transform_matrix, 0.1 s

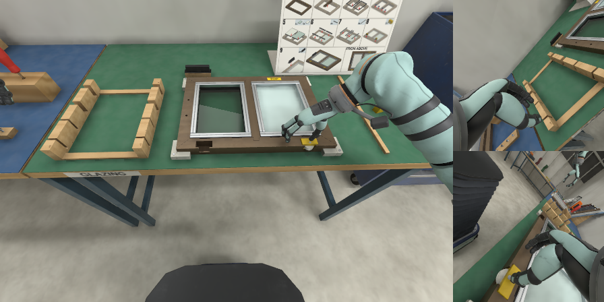R 480 -208 51, 0 1 -100, 0 100 1, 52, tips 13 7 105, 18 72 105, 3 72 105. L 443 403 203, 0 0 -100, -100 0 0, 24, tips 13 -21 105, 17 -58 105, 3 -58 105. Base. Camera 183 -1 431, 56 -2 -83, -3 -100 1
right matrix: -1.000 0.003 -0.001 0.480 0.003 1.000 0.011 -0.208 0.001 0.011 -1.000 0.051; gripper: 0.052; thumb: 0.013 0.007 0.105; index: 0.018 0.072 0.105; middle: 0.003 0.072 0.105
left matrix: -0.001 -1.000 0.000 0.443 -1.000 0.001 -0.001 0.403 0.001 0.000 -1.000 0.203; gripper: 0.024; thumb: 0.013 -0.021 0.105; index: 0.017 -0.058 0.105; middle: 0.003 -0.058 0.105
base: 0.000 0.000 0.000

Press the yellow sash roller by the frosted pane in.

right matrix: -1.000 0.003 -0.002 0.480 0.003 1.000 0.010 -0.209 0.002 0.010 -1.000 0.041
left matrix: -0.001 -1.000 0.000 0.443 -1.000 0.001 -0.001 0.403 0.001 0.000 -1.000 0.204
